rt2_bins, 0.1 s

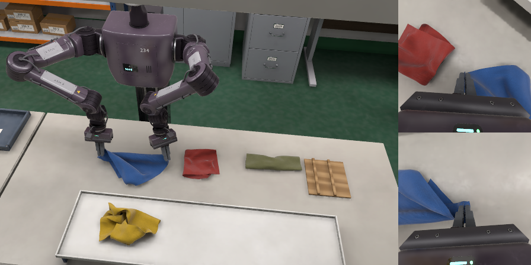R 358 -152 861, 23 0 -97, 1 -100 0, 4. L 354 143 862, 30 20 -93, 55 -84 0, 3. Base. Camera 1403 340 2130, -69 -4 -72, -9 100 3

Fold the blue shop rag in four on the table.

0 125 128 125 128 129 128 255 125 128 125 127 129 128 243 128 128 128
